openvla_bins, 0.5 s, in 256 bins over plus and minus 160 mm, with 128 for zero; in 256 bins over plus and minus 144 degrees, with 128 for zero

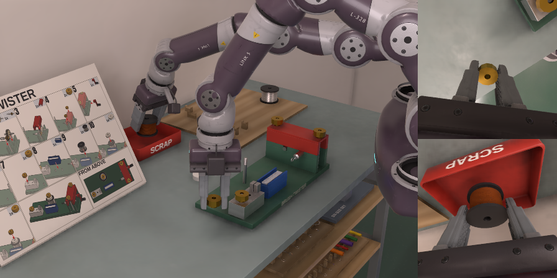R -162 -44 1784, -30 68 67, -73 28 -62, 56. L 10 120 1349, -2 91 41, 100 -1 6, 28. Base. Camera 790, 2 -90 -43

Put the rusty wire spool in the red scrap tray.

130 138 132 128 128 128 124 128 128 128 128 128 128 51 128 128 128
